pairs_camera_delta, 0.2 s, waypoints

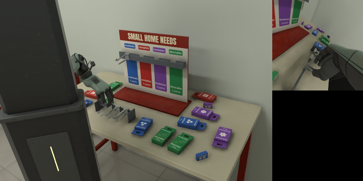R -163 62 1331, 14 84 53, 81 21 -54, 23, tips 20 35 149, 31 77 150, 8 77 150, -13 48 80. Base. Camera 1522, -9 -88 -47

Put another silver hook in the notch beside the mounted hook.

position x=+0 y=+5 z=+2 grip=+1 thumb thumb_x=+0 thumb_y=+0 thumb_z=+0 index index_x=+0 index_y=+0 index_z=+0 middle middle_x=+0 middle_y=+0 middle_z=+0 ring ring_x=+0 ring_y=+0 ring_z=+0 | base forward=+0 left=+0 turn_left=+0.0
